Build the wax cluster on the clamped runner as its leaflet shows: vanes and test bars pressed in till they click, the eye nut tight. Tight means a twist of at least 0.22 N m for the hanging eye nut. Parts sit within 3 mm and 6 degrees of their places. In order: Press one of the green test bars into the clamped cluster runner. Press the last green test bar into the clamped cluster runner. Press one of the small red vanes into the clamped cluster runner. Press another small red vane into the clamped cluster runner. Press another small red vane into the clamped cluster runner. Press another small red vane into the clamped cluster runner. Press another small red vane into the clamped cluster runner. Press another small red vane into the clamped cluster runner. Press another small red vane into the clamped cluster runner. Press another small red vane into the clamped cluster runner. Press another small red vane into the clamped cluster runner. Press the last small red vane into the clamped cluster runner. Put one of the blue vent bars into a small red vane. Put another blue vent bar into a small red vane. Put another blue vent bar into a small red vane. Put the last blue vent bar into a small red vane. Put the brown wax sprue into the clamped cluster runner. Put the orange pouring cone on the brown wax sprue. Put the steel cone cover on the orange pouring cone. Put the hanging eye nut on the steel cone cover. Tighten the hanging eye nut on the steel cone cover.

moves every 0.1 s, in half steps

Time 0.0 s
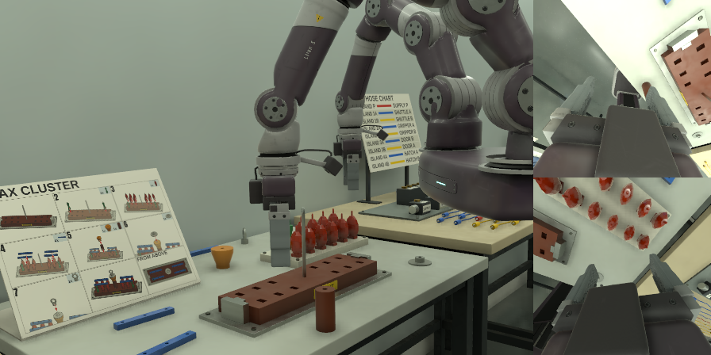C507 R553555636500600501502499600094e573441601 L501558470499600500502500600094e541444467

R501498497500500500460 L503498497
R486502490500506500460 L512494485
R459510481500518500460 L528486465
R437518472500526500473 L543478447
R422524466501532502500 L552474432
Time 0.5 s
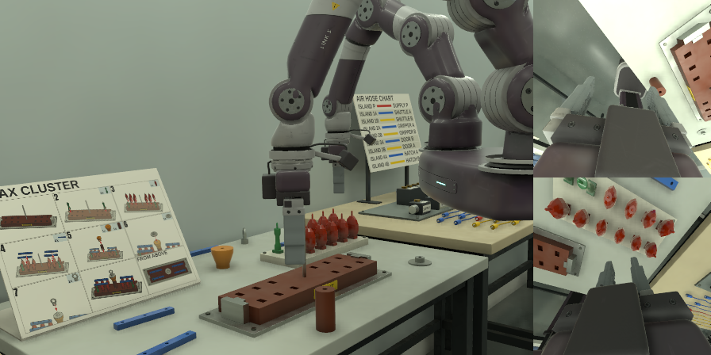C507 R543558631500600500517499599031e567443600 L507555461499600500502500600094e545440463

R415526464501536502500 L557472427
R413524463501536502500 L560470425
R413524463501536502500 L560470425
R411526464501536502500 L562470423
R413526465501534502500 L562470423
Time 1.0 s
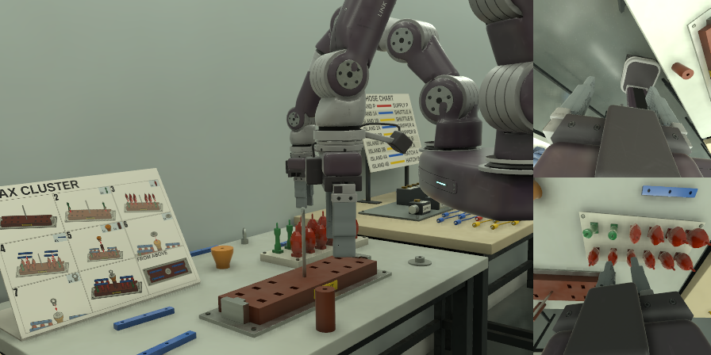C507 R518565622501600501549499587031e551452596 L523547441499600501502499600094e558432452

R418524466501534502500 L560470423
R427520469499530503500 L560470423
R438518475499524503500 L560470423500500500500
R460510484501516502500 L562470423
R485504493501508502500 L562470423
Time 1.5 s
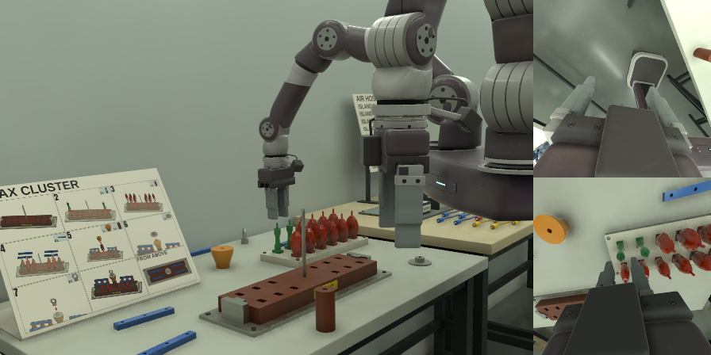C507 R502570616501600501568499574031e540460592 L539539420498600501502499600094e572427446

L557472429
L552474437
L537482455
L516492479
hold
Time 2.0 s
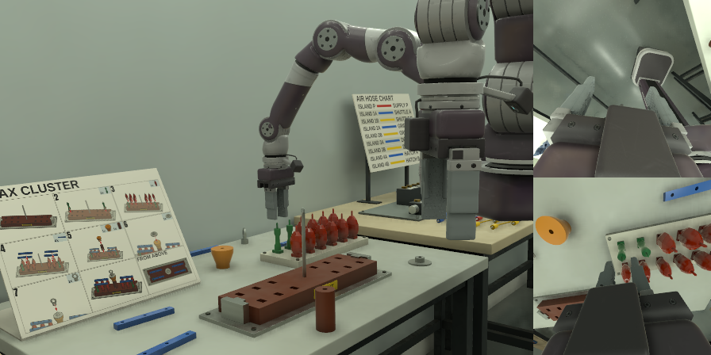C507 R502570616500600501568500573031e539461592 L548535408498600501502499600094e578425443

hold
hold
hold
R504496499 L504498499
R504496499 L506498498
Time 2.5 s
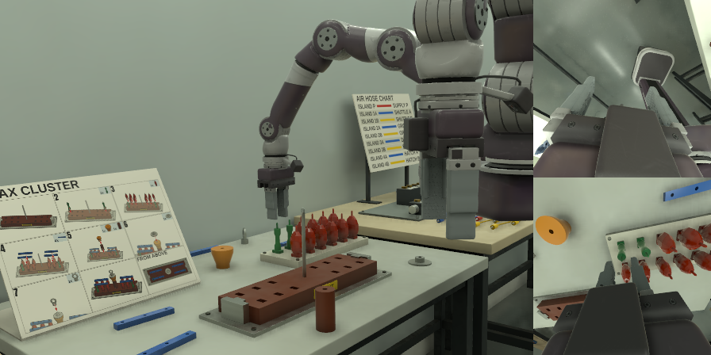C507 R502570616500600501568500573031e540460592 L548535408499600500502500600094e578425443

R504496501
hold
L502498499
hold
R500506500
R499534498
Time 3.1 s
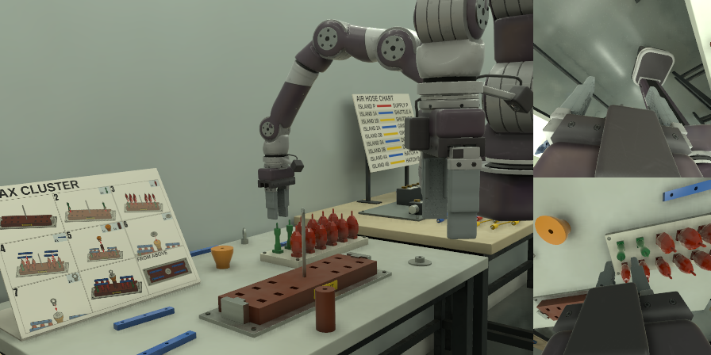C507 R502571616500600501568500573031e540461592 L548534408499600500502500600094e578425443

R499564498
R500576500501500502500
R500572500
R502554499
R504534499
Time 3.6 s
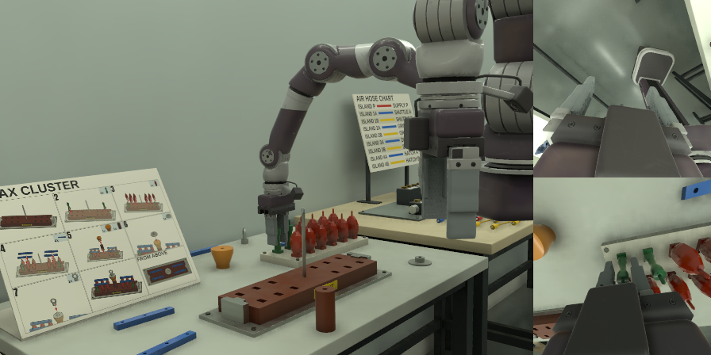C507 R501589616500600501568500573031e535474595 L548534408499600500502500600094e578425443

R504516499
hold
hold
R502498499500500500469
hold
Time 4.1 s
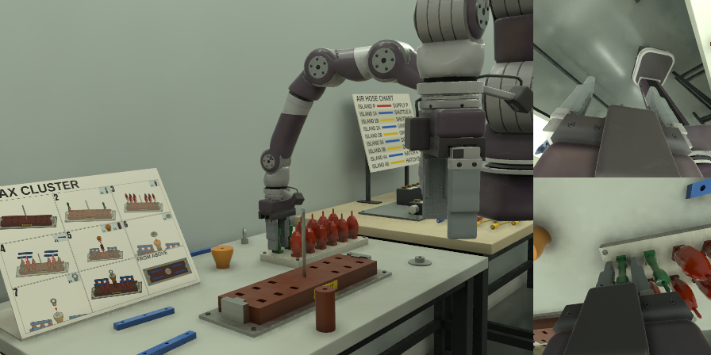C507 R502591616499600501568500573027e534476595 L548534408499600500502500600094e578425443

hold
hold
hold
R501480497
R501450491
R500436477
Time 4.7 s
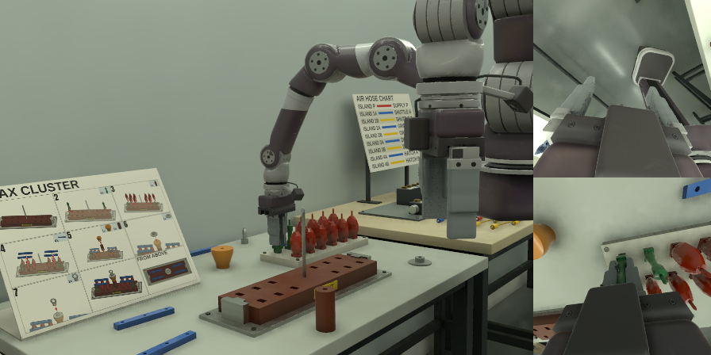C507 R501586615499600501568500573017e535472594 L548534408499600500502500600094e578425443

R498438458
R497450437
R494464417
R493478403
R495492396
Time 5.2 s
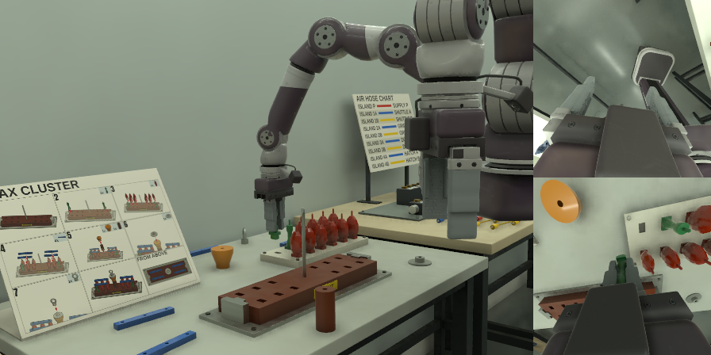C507 R500574596499600502568499573017e536460581 L548534408499600500502500600094e578425443

R493502392
R493504390
R495506389
R495506389
R495506389
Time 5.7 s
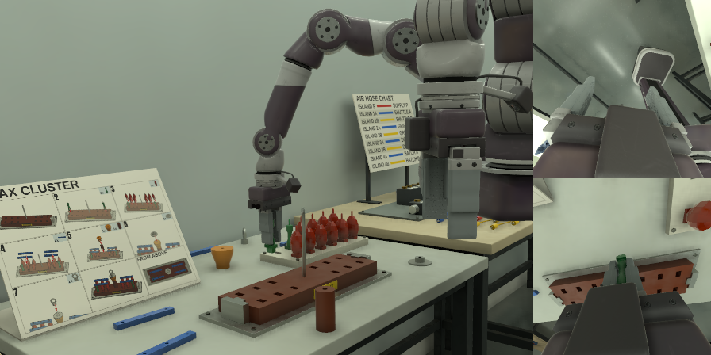C507 R497576567499600501568499573017e532459563 L548534408499600500502500600094e578425443

R493506390
R493506390
R493506390
R493506390
R495506391
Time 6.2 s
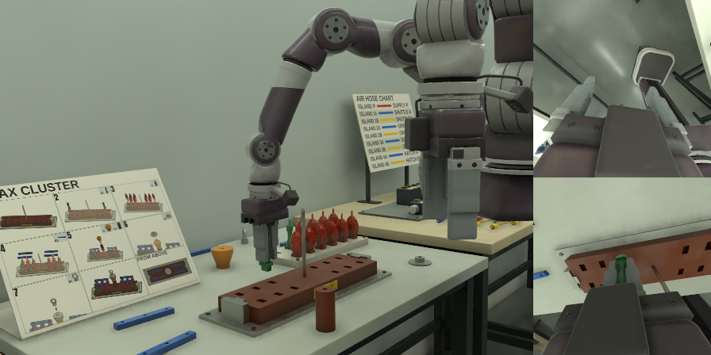C507 R495578536500600501568499573017e531462543 L548535408499600500502500600094e578425443

R494504394
R493504398
R494506413
R495504427
R498502452
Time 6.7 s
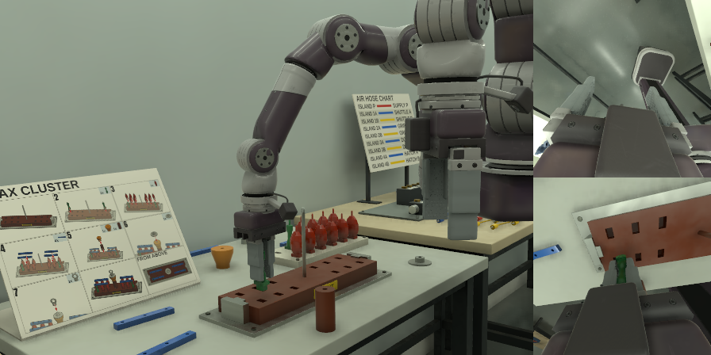C507 R493579511500600501568500573017e532468528 L548535408499600500502500600094e578425443

hold
R502498499
hold
hold
hold
hold
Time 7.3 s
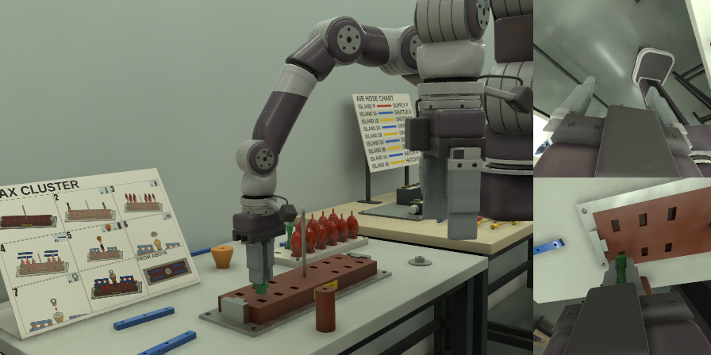C507 R492579508499600500568500573017e532469527 L548535408499600500502500600094e578425443

R501500502
hold
R501498502
hold
hold
R503506501
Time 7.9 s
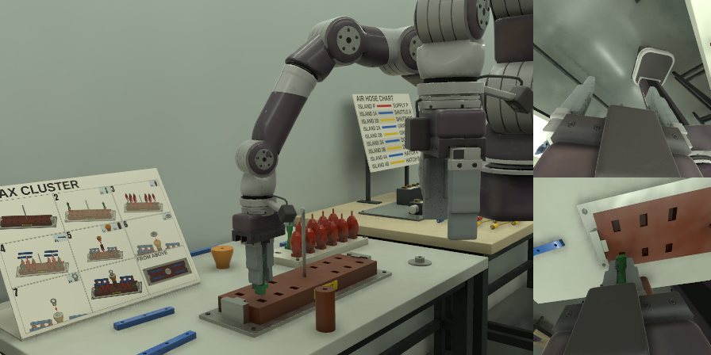C507 R492580508499600500568500573017e532469527 L548535408499600500502500600094e578425443

R504514501498500501500
R505518502
R503520503
R503522501
R503522501
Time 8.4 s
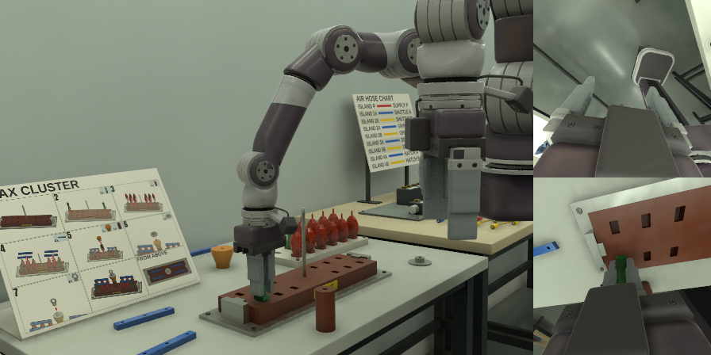C507 R492586508499600499568501573017e531473526 L548535408499600500502500600094e578425443

R501514502
hold
hold
hold
R501508504500500500515
R501508504500500500514
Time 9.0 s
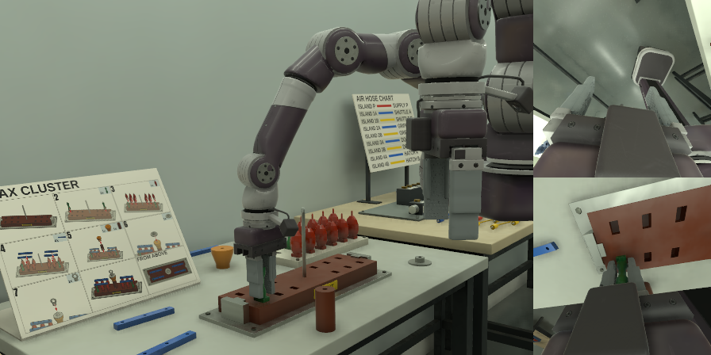C507 R493587508499600500568501573032e530474526 L548535408499600501502500600094e578425443

hold
hold
R504480501
R502448499
R501422502
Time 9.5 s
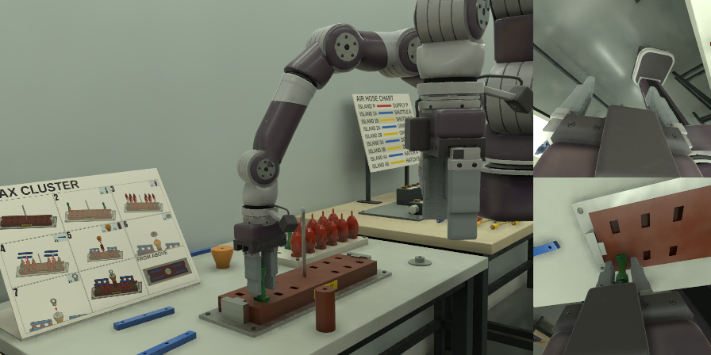C507 R492582508499600500568501573031e532471527 L548535408499600500502500600094e579425443

R501408504
R502406512499500498500
R506414528
R509426550
R510436571
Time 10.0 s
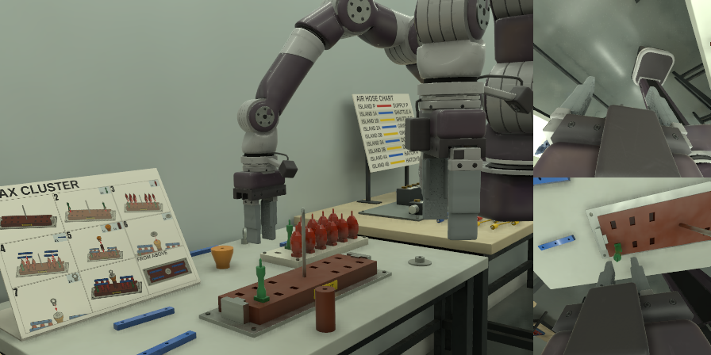C507 R493559514499600499568502573031e539453533 L548535408499600501502499600094e578425443

R513448589
R515460603
R517472608
R519480612
R519488612
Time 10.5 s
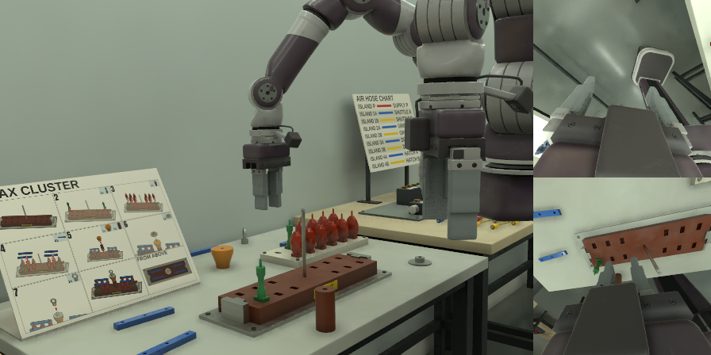C507 R497549541499600499568502573031e545442549 L548535408499600501502499600094e578425443

R519494612
R517496613
R517500613
R519502612
R519504612
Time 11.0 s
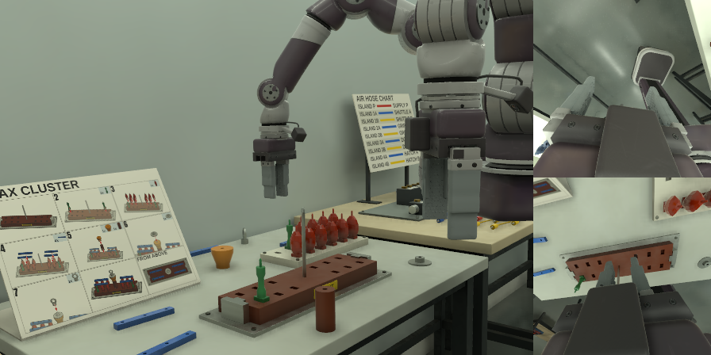C507 R502549571499600499568502573031e547441565 L548534408499600501502499600094e578425443

R519506612
R519508612
R519512612
R518518610
R517528608503500501500
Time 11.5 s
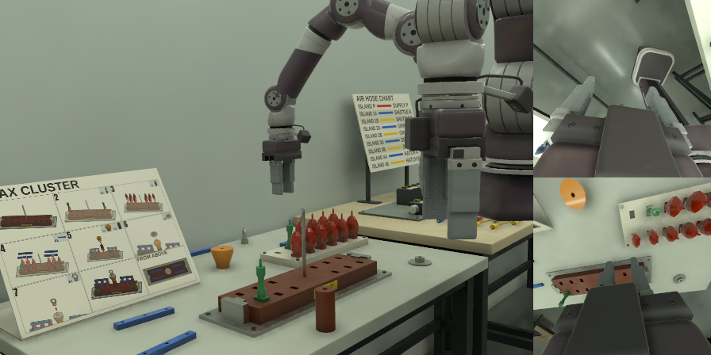C507 R506552601500600499568501573031e548444581 L548534408499600501502499600094e578425443

R515540603
R515554590
R514566574
R511578554
R508588533
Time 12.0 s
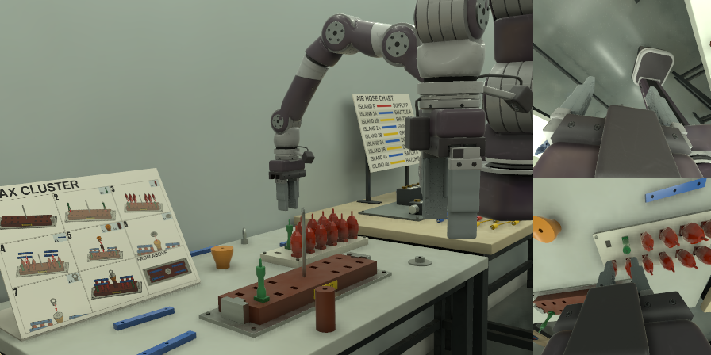C507 R509568623499600499568501573031e545459597 L548534408499600500502500600094e578425443

R505588515
R504578505
R503566501
R502554499503500501500
R504536499
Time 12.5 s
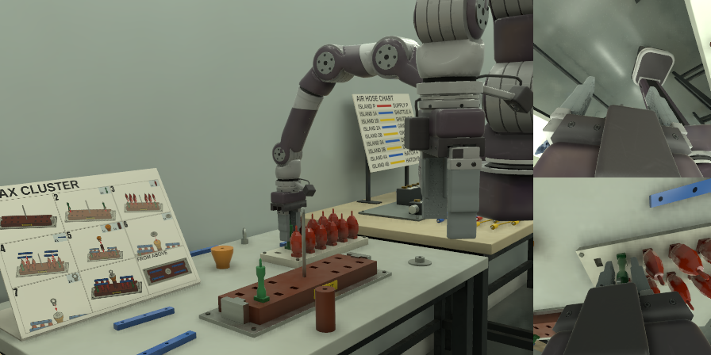C507 R510589625500600500568500573031e540474602 L548534408499600500502500600094e578425443

R502514499
hold
R502498499
hold
R502498499500500500469
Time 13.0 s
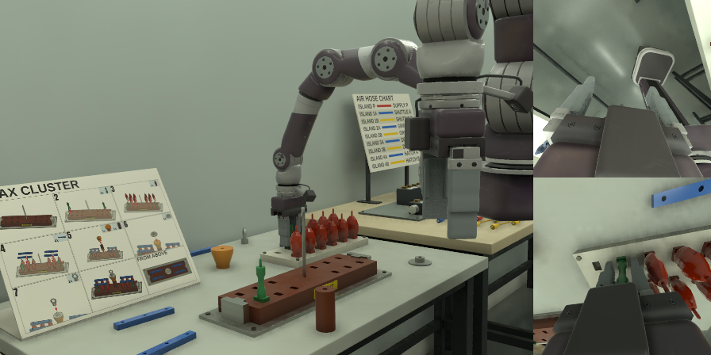C507 R510591625499600500568500573031e540476602 L548534408499600500502500600094e578425443

hold
hold
hold
R502484499
R502456499
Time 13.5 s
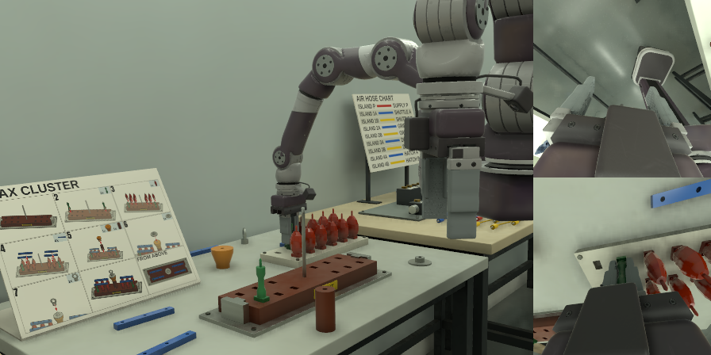C507 R510588625499600500568500573017e540475602 L548534408499600500502500600094e578425443

R504430499
R506414494
R510414488
R516426479
R523442469
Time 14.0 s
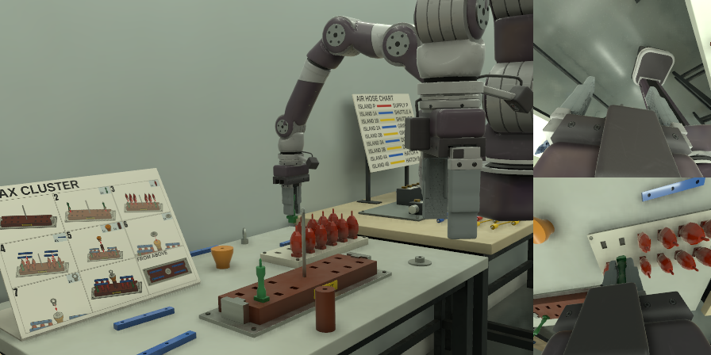C507 R512568622499600501568500573017e546458596 L548534408499600500502500600094e578425443

R529458458
R538476446
R547494434
R553510428
R555522423e501486474 Le500502500
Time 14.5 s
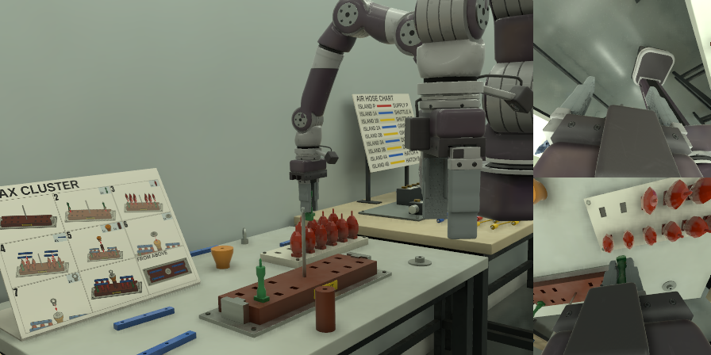C507 R524566605499600501568500573017e551448588 L548534408499600500502500600094e578425443

R557528422
R557530422
R557530422
R557528422
R554528425
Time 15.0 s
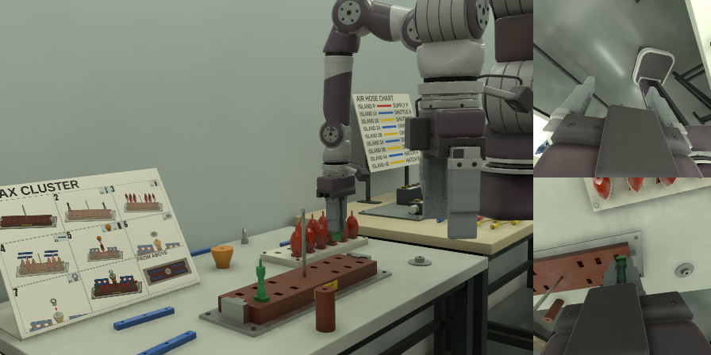C507 R539574584499600501568500573017e549448580 L548534408499600500502500600094e578425443

R551526429
R544522440500500500500
R536518451
R527512467
R514506486
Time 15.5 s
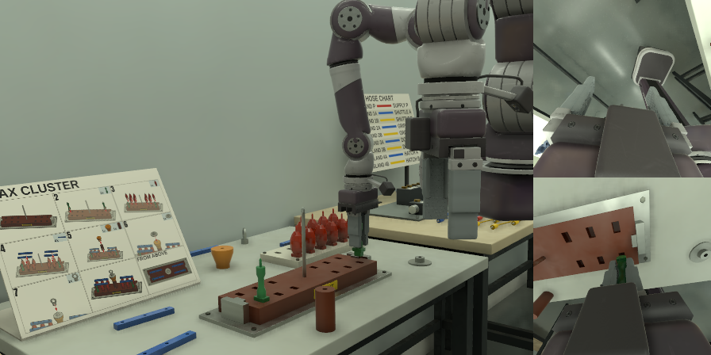C507 R548580570499600501568500573017e546453571 L548534408499600500502500600094e578425443

hold
hold
hold
R500498500
R500500500
R500508500
